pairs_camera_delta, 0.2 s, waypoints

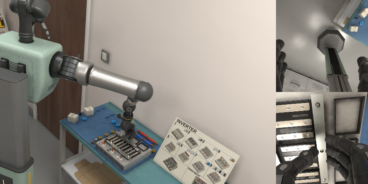R -73 281 1856, -10 86 50, 70 -30 65, 10, tips 0 -15 144, 23 13 146, 0 13 146, -23 13 146. L -614 -350 1864, -14 86 49, 94 28 -22, 126, tips 0 76 145, 23 -74 147, 0 -74 147, -23 -74 147. Base. Camera 1239, 14 -86 -49

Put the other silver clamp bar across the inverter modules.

R: position x=+0 y=+2 z=+1 grip=-10 thumb thumb_x=+0 thumb_y=+20 thumb_z=-10 index index_x=+0 index_y=-12 index_z=-5 middle middle_x=+0 middle_y=-13 middle_z=-6 ring ring_x=+0 ring_y=-12 ring_z=-5 | L: position x=+0 y=+1 z=+0 rotation rx=+0.0 ry=+0.0 rz=-0.1 | base forward=+0 left=+0 turn_left=+0.0
